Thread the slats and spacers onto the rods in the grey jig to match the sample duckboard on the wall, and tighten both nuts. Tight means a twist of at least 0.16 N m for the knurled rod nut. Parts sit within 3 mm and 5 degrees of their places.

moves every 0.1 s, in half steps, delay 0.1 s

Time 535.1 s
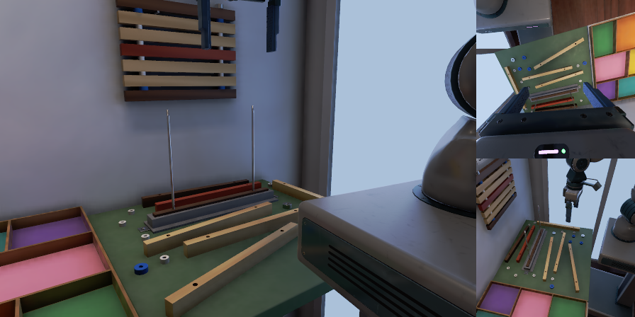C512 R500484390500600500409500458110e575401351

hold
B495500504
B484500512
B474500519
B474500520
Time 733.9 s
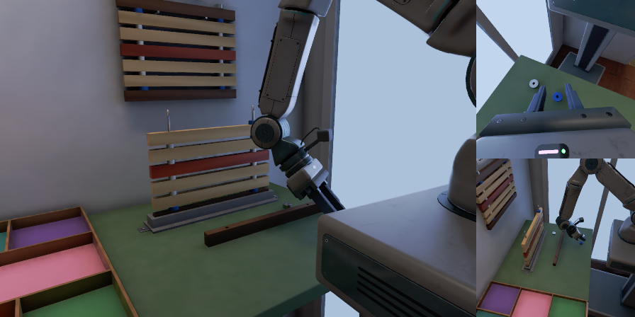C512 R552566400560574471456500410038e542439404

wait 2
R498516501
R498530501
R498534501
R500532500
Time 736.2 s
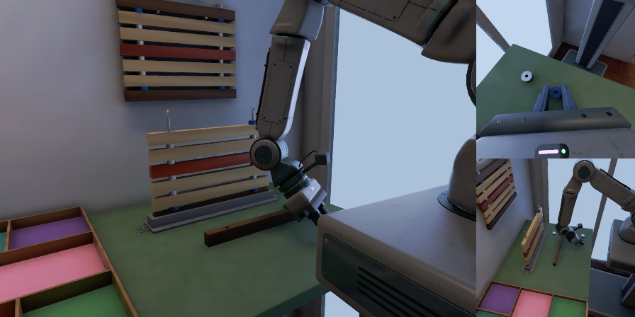C512 R551577400560574471456500410023e537448408

R500488500
R498468501500502500500
R484446504501510502500e531460490
R462428508498522501500
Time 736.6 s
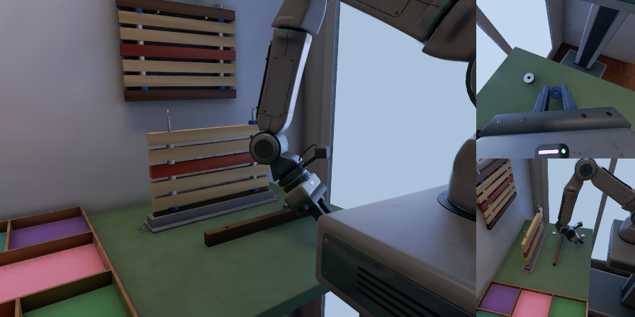C512 R550571401559575469453500412023e540443407

R441424514498536501500
R422430520500548500500
R412436523499554498500
R409438525497554499500
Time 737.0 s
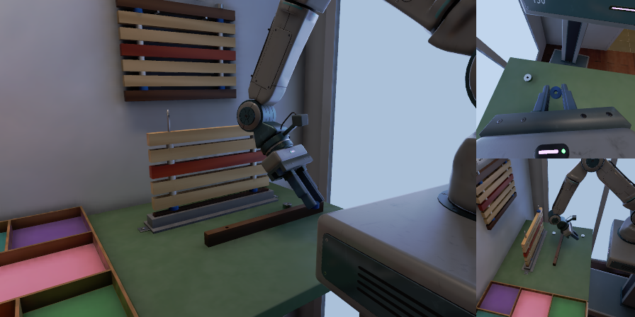C512 R534555404546575452427501431023e546437405

R407436525498554501500
R405434526500556500500
R406436528500556500500
R408438527498554501500
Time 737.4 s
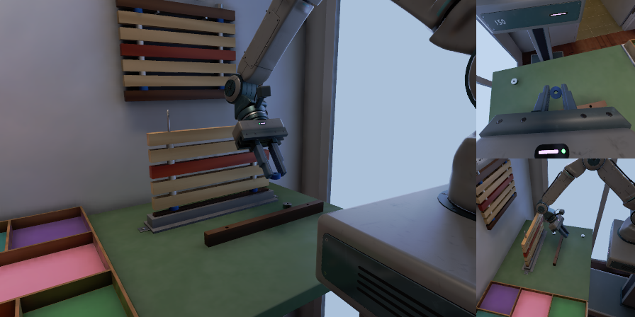C512 R514541410523575438406501465023e547436405

R408438527498554501500
R408436529500556500500
R407436532501556502500
R407436532501556502500
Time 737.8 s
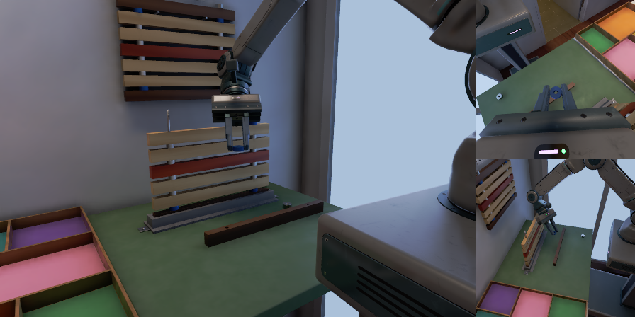C512 R491526418493575434401500511023e547435404

R407436532500554500500
R407436532498554501500
R408438533499554503500
R410438535501554502500
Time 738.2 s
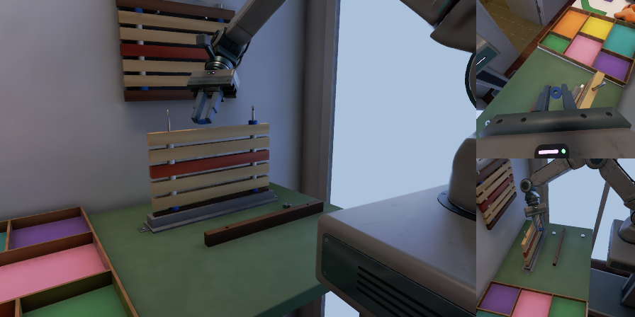C512 R471512425468574441413500549023e546433401

R417444530500550500500
R432460524500542500500
R451486519501528502500
R474510510503516501500
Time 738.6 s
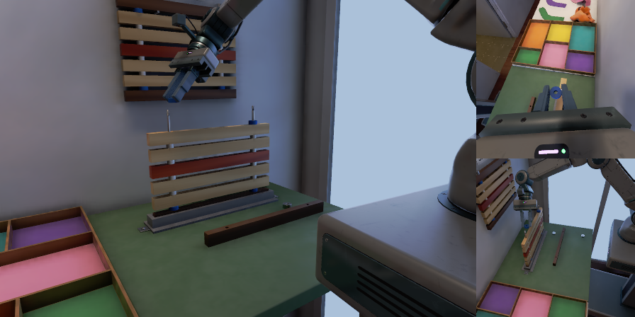C512 R458505429454574451427500569023e543432398

R489518504
R498512501500502500500
R500504500
hold
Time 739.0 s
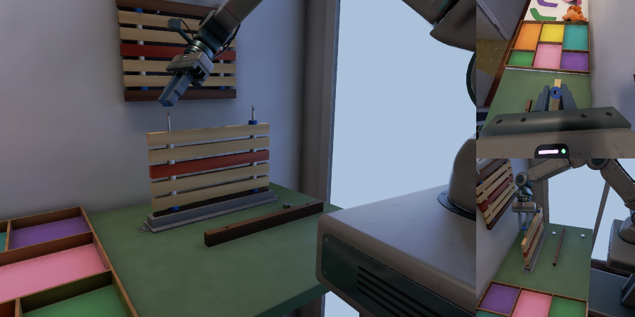C512 R457507430452574453430500571023e543432398

hold
R499500496
R498502494
R499504496
